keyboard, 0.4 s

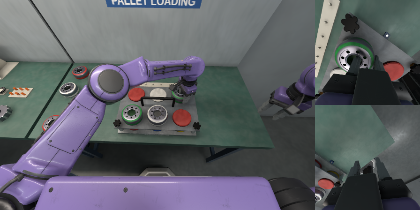R 470 453 251, 0 100 0, 83 0 -56, 48. L 140 537 392, 0 100 0, 35 0 -94, 39. Base. Head 0 57. Camera 646, 0 84 54, 100 0 0

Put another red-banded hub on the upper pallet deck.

L> z13
